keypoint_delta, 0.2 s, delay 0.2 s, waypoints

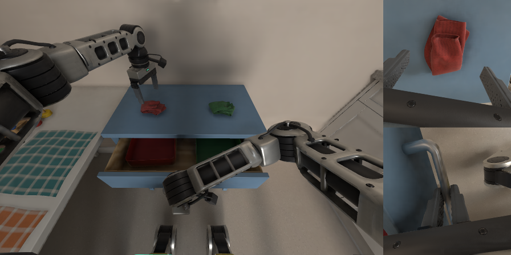R -28 508 138, 0 98 21, 0 21 -98, 12. L -187 322 493, 0 100 0, -33 0 -94, 106. Base. Head 0 48. Camera 557, 0 74 67, 100 0 0

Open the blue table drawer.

R501500445500509464500500472 L500500500 B501500500 E501500
